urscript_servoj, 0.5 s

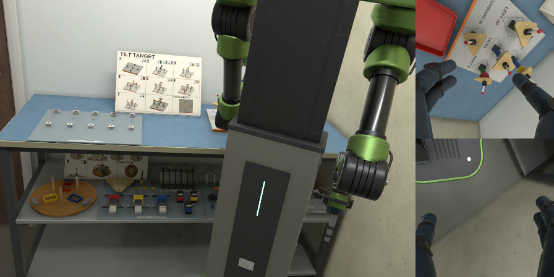R joints 0 -47 123 0 -104 0, 129 -221 758, 21 0 -98, 98 0 21, 126, tips 0 -75 146, 12 74 147, -12 74 147. L joints -5 11 134 -38 -103 -139, 510 261 1087, 25 4 -97, 55 82 18, 74, tips 0 46 145, 12 -45 147, -12 -45 147. Torso joints 653. Base. Camera -1010 -96 1509, 86 28 -42, 36 -93 12
servoj([-0.0032, -0.8270, 2.1450, -0.0003, -1.8087, 0.0001]) # right
rq_move(0) # right
set_thumb([0.000, -0.075, 0.146]) # right
set_index([0.012, 0.074, 0.147]) # right
set_middle([-0.012, 0.074, 0.147]) # right
servoj([-0.0812, 0.1863, 2.3389, -0.6649, -1.7960, -2.4285]) # left
rq_move(105) # left
set_thumb([0.000, 0.046, 0.145]) # left
set_index([0.012, -0.045, 0.147]) # left
set_middle([-0.012, -0.045, 0.147]) # left
set_torso([0.653])
set_base([0.000, 0.000, 0.0000])

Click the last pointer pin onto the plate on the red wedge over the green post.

halt
